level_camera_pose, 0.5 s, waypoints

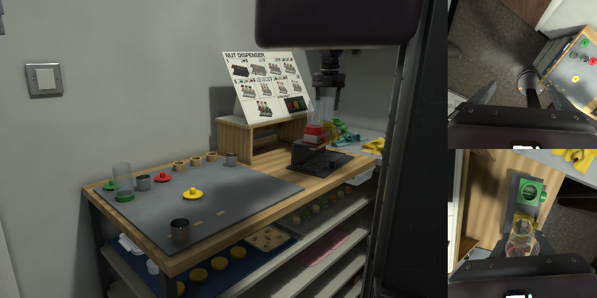R 380 186 1119, 1 100 -1, 91 -1 -42, 54. L -365 -46 437, 0 100 0, 34 0 94, 110. Base. Camera 411, 0 30 96, 100 1 0
R595547530501600499591499458054 L409488359500600500534500594110 B500500500

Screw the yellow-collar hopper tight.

R595547530500600500587500450069
